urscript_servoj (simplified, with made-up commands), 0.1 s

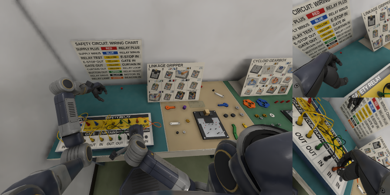R joints 16 -12 -70 110 -46 -81 37, 324 -2 82, 8 -19 -98, 99 14 6, 6, tips 15 37 124, 25 58 125, 6 58 125, -10 42 63, -21 39 58. L joints 12 36 -4 85 31 -90 -9, 569 165 192, -10 -31 -94, -96 28 1, 28, tips 15 -17 125, 15 -76 125, 6 -44 74, -10 -40 66, -21 -40 60. Torso joints 702. Base. Head -11 52. Camera 107 -14 707, 61 -12 -78, -19 -98 0
right: servoj([0.2830, -0.2035, -1.2249, 1.9219, -0.7957, -1.4162, 0.6421])
right: rq_move(239)
right: set_thumb([0.015, 0.037, 0.124])
right: set_index([0.025, 0.058, 0.125])
right: set_middle([0.006, 0.058, 0.125])
right: set_ring([-0.010, 0.042, 0.063])
right: set_little([-0.021, 0.039, 0.058])
left: servoj([0.2119, 0.6216, -0.0762, 1.4759, 0.5473, -1.5697, -0.1599])
left: rq_move(181)
left: set_thumb([0.015, -0.017, 0.125])
left: set_index([0.015, -0.076, 0.125])
left: set_middle([0.006, -0.044, 0.074])
left: set_ring([-0.010, -0.040, 0.066])
left: set_little([-0.021, -0.040, 0.060])
set_torso([0.702])
set_base([0.000, 0.000, 0.0000])
set_head([-0.1920, 0.8989])

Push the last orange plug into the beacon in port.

right: servoj([0.2991, -0.1741, -1.2654, 1.9439, -0.7793, -1.4630, 0.6407])
right: rq_move(204)
right: set_thumb([0.015, 0.028, 0.124])
right: set_index([0.024, 0.066, 0.125])
right: set_middle([0.006, 0.066, 0.125])
right: set_ring([-0.010, 0.042, 0.065])
right: set_little([-0.021, 0.039, 0.059])
left: servoj([0.2817, 0.6035, -0.0587, 1.5422, 0.5076, -1.6168, -0.1726])
left: rq_move(180)
left: set_thumb([0.015, -0.017, 0.124])
left: set_little([-0.022, -0.039, 0.059])
set_base([0.000, 0.000, -0.0001])
set_head([-0.1904, 0.8981])
